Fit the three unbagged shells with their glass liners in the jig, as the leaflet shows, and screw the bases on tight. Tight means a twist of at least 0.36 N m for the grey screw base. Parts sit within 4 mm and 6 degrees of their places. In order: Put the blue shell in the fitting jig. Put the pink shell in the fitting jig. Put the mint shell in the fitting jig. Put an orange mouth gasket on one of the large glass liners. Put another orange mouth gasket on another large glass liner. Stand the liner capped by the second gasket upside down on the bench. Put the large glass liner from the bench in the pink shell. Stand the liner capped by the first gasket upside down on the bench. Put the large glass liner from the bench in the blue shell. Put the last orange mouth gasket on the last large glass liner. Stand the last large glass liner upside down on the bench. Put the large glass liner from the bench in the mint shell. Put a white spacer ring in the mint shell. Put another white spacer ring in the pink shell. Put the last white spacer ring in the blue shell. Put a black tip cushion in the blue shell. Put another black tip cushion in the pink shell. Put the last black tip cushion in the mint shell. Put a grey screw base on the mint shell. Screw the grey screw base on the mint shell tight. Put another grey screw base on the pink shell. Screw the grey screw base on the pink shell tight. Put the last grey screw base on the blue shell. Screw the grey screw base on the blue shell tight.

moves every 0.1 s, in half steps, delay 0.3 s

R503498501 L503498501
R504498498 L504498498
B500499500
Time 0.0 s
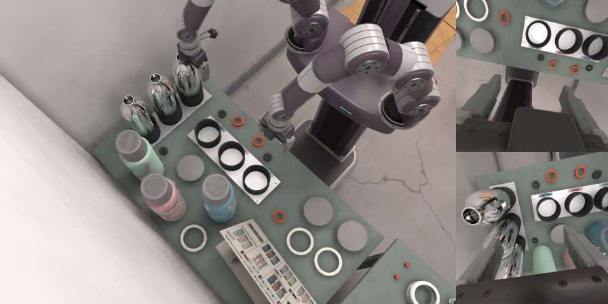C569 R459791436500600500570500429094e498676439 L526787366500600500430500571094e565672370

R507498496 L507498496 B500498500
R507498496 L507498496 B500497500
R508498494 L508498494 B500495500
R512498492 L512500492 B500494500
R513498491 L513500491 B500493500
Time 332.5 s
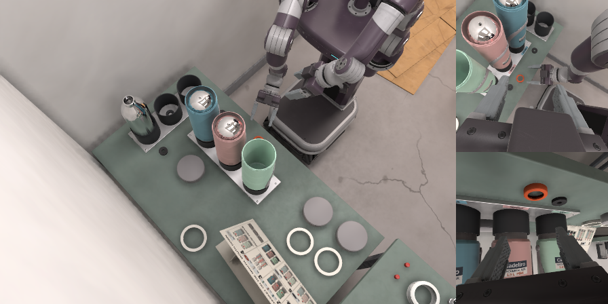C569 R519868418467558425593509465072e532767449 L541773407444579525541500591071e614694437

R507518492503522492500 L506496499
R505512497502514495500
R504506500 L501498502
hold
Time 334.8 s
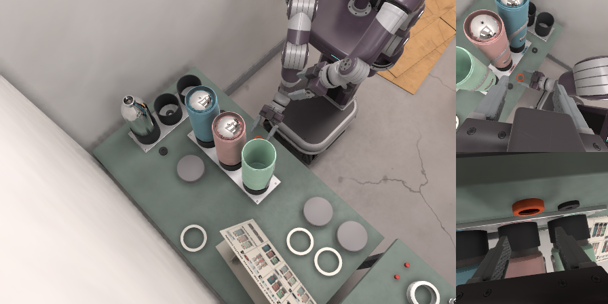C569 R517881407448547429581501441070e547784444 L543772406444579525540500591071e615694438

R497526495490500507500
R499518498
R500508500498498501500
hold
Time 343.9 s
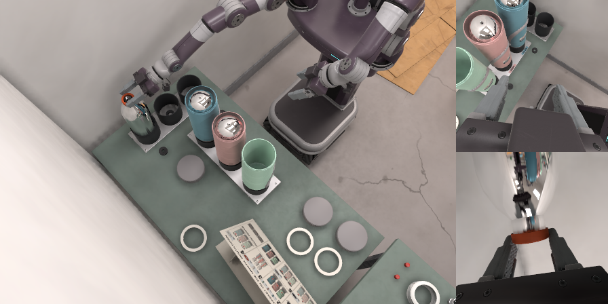C569 R389810418419533452551500414050e492766479 L543772406444579525541500591071e615694438

hold
hold
hold
R505496502
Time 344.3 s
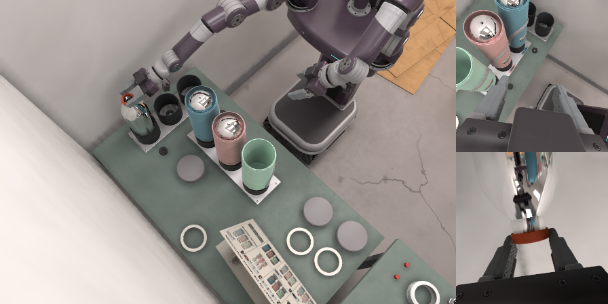C569 R389810419419534452551500414050e492765479 L543772406444579525541500591071e615694438

hold
R505496502
R505498502501500497500
R504500503
R504502503500500500500
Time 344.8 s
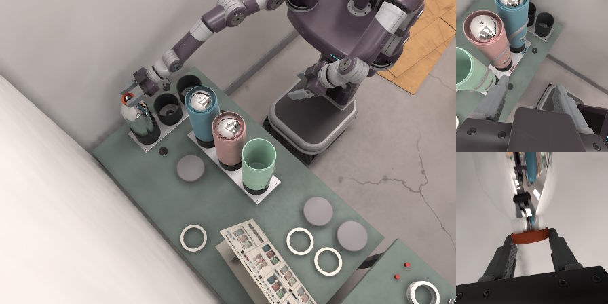C569 R390810419419533452551500414050e492764479 L543772406444579525541500591071e615694438

hold
R503504501
R503506501
R501506502
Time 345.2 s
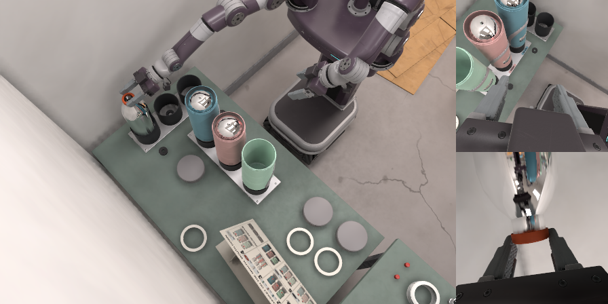C569 R390810419419534452551500414050e492764479 L543772406444579525541500591071e615694438

R503508501
R504510503
R501498502500500500500
R504498503501500497500
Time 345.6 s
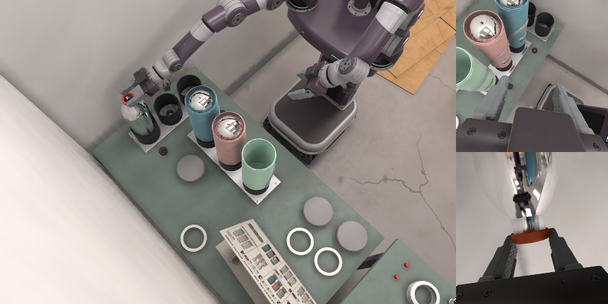C569 R390810419419533452551500414050e492764479 L543772406444579525541500591071e615694438

hold
hold
hold
hold
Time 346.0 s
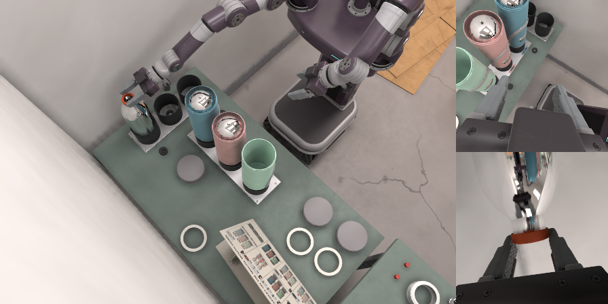C569 R390810419419533452551500414050e492764479 L543772406444579525540500591071e615694438

R503500501
hold
hold
R504502503
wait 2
R503502501
